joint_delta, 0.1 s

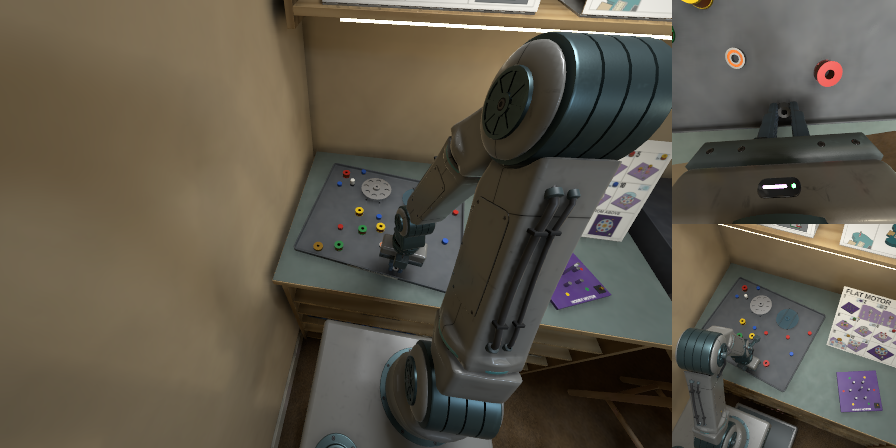R joints -3 21 8 143 -11 16 27, 359 53 21, 0 0 -100, -12 -99 0, 17. Torso joints 530. Base. Camera -4 163 683, 59 11 -80, 18 -98 0

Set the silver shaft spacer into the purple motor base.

R508485508500506515494495 B500500500
